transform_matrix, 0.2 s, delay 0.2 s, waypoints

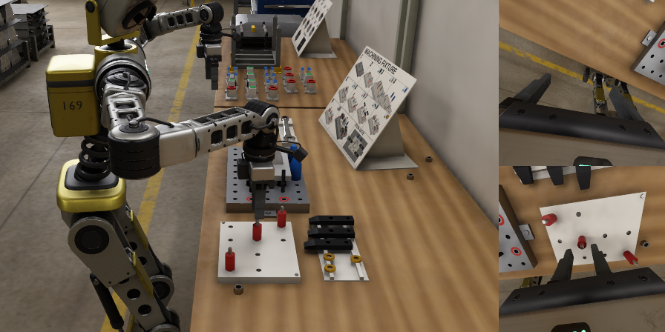R 316 -377 94, 0 0 -100, -9 -100 0, 34. L 322 321 182, 0 0 -100, 0 -100 0, 110. Base. Camera 58 -1453 690, 20 89 -41, 98 -21 2
right matrix: 0.996 -0.091 0.000 0.316 -0.091 -0.996 0.001 -0.377 0.000 -0.001 -1.000 0.094; gripper: 0.034
left matrix: 1.000 0.000 0.000 0.322 0.000 -1.000 0.001 0.321 0.000 -0.001 -1.000 0.182; gripper: 0.110
base: 0.000 0.000 0.000

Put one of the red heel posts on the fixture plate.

right matrix: 0.995 -0.096 0.001 0.318 -0.096 -0.995 -0.002 -0.378 0.001 0.001 -1.000 0.066
left matrix: 1.000 0.000 0.000 0.321 0.000 -1.000 0.001 0.321 0.000 -0.001 -1.000 0.182
base: -0.001 0.000 0.000
